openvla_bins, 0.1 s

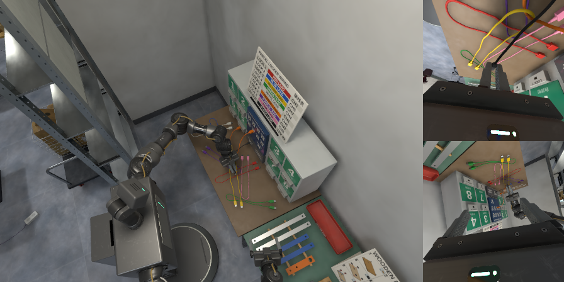R 244 469 1236, 2 -43 90, -99 8 6, 110. L 138 181 1650, 33 77 55, 87 -47 13, 11. Base. Camera 1643, -10 -49 -86

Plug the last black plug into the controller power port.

128 128 128 128 128 128 255 128 126 126 124 122 117 0 128 128 128
